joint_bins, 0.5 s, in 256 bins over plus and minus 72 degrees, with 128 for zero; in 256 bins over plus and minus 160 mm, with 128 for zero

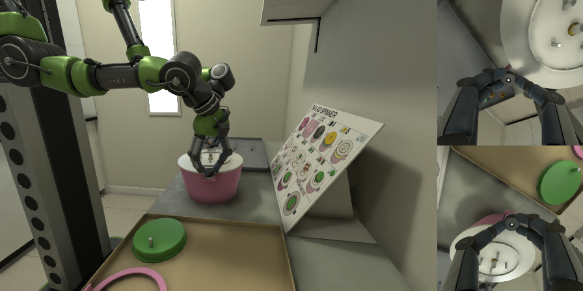R joints -6 13 79 23 -62 140, 589 -131 132, -4 -4 -100, -75 -66 5, 15, tips 0 -15 143, 12 17 146, -12 16 145. L joints -10 16 75 35 -103 73, 528 87 132, 3 4 -100, -52 -85 -5, 15, tips 0 16 143, 12 -15 145, -12 -17 146. Torso joints 800. Base. Camera 727 -580 336, -24 93 -29, 97 25 -1

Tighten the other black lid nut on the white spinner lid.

128 128 128 128 128 128 1 128 128 128 128 128 128 128 128 128 126 132 122 122 117 108 1 128 128 128 128 128 128 128 128 128 128 128 128 128
